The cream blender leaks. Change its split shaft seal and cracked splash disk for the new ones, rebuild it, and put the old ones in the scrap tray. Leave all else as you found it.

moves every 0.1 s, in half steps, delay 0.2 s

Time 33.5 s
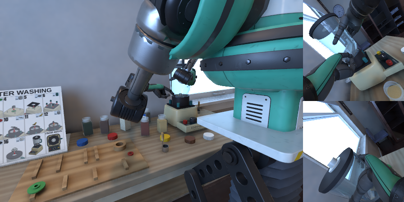C513 R539516465468513594595504532096t495480615i521619618m503613622r486612618l469605602e582449424 L514550455540589520420545461000t533422594i529391621m505459564r490462559l478463555e479527357

L503510502
L505514503
L505516503i499498500
L505516503
Li499498500
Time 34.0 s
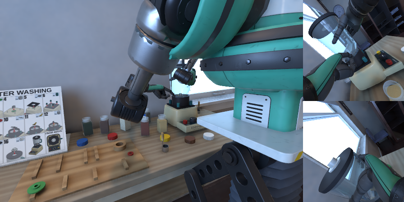C513 R539516464468513594595504532096t495480615i521619618m503613622r486612618l469605602e582449424 L514551455541589521420546461000t533422594i529390621m505459564r490462559l478463555e480527357

L507514505
L507516505i499499500
hold
Li498500500
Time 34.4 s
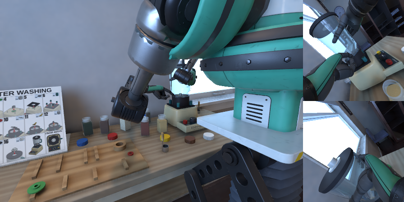C513 R539516464468513594595504532096t494480615i521619618m503613622r486612618l469605602e582449424 L514552455543588521421548461000t533422594i529389621m505459564r490462559l478463555e480527357

L509516504
Li498501501
hold
Li498502501
